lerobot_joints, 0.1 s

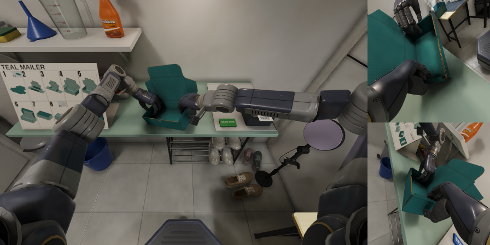R joints 33 97 -103 96 66 -31 31, 552 -11 108, 23 9 -97, 64 73 22, 20, tips 12 29 124, 21 63 125, 4 64 125, -12 65 122, -28 75 109. L joints 11 79 -59 7 99 -92 -103, 639 165 32, 0 -8 -100, 10 99 -8, 6, tips 11 -43 123, 21 -60 123, 4 -67 125, -12 -71 121, -26 -73 109. Torso joints 452. Base. Head 0 49. Camera 113 0 560, 66 0 -75, 0 -100 0
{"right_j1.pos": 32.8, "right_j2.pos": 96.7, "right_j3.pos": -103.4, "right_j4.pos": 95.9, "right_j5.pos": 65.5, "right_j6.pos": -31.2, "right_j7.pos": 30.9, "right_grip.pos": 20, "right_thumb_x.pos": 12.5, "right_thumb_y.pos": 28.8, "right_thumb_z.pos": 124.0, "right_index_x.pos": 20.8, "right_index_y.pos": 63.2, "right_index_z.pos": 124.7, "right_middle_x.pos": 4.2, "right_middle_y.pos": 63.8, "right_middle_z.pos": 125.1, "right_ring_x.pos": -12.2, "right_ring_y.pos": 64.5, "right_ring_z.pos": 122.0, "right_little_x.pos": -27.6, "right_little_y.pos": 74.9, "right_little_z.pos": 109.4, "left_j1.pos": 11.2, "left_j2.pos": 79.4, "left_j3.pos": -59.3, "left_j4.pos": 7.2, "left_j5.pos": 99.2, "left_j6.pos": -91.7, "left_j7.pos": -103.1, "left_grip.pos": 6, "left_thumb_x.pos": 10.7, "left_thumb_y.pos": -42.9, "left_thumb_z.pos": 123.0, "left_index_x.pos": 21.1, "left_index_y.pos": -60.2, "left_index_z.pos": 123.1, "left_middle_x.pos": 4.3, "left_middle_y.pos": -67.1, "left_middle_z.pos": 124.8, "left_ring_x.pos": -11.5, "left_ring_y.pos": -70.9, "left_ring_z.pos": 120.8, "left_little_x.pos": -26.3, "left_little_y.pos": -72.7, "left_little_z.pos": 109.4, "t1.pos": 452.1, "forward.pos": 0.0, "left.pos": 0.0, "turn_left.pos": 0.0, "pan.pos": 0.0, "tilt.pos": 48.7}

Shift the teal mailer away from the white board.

{"right_j1.pos": 29.5, "right_j2.pos": 89.5, "right_j3.pos": -99.5, "right_j4.pos": 98.5, "right_j5.pos": 42.9, "right_j6.pos": -41.3, "right_j7.pos": 52.2, "right_grip.pos": 18, "right_thumb_x.pos": 15.5, "right_thumb_y.pos": 30.8, "right_thumb_z.pos": 124.0, "right_index_x.pos": 20.7, "right_index_y.pos": 63.9, "right_index_z.pos": 124.8, "right_middle_x.pos": 4.2, "right_middle_y.pos": 63.8, "right_middle_z.pos": 125.1, "right_ring_x.pos": -12.1, "right_ring_y.pos": 62.7, "right_ring_z.pos": 121.5, "right_little_x.pos": -27.6, "right_little_y.pos": 75.8, "right_little_z.pos": 109.7, "left_j1.pos": 11.0, "left_j2.pos": 79.4, "left_j3.pos": -59.6, "left_j4.pos": 6.8, "left_j5.pos": 98.9, "left_j6.pos": -90.8, "left_j7.pos": -101.8, "left_grip.pos": 0, "left_thumb_x.pos": 23.7, "left_thumb_y.pos": -74.9, "left_thumb_z.pos": 105.0, "left_index_x.pos": 20.1, "left_index_y.pos": -58.2, "left_index_z.pos": 122.1, "left_middle_x.pos": 4.0, "left_middle_y.pos": -59.0, "left_middle_z.pos": 122.5, "left_ring_x.pos": -12.5, "left_ring_y.pos": -64.9, "left_ring_z.pos": 118.8, "left_little_x.pos": -29.3, "left_little_y.pos": -66.7, "left_little_z.pos": 108.4, "t1.pos": 452.0, "forward.pos": 0.2, "left.pos": 0.0, "turn_left.pos": 0.0, "pan.pos": 0.0, "tilt.pos": 48.7}
